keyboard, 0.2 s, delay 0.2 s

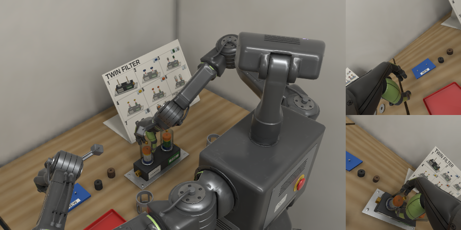R -86 903 964, -1 100 0, -66 -1 75, 42, tips 14 17 124, 24 75 125, 6 74 125, -10 43 56, -22 42 51. L -312 839 696, 0 100 0, 72 0 -69, 35, tips 15 -22 124, 24 -72 125, 7 -72 126, -10 -40 66, -21 -39 60. Base. Camera 1862, 0 62 78, 100 -1 0

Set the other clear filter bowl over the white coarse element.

R> e23 x15
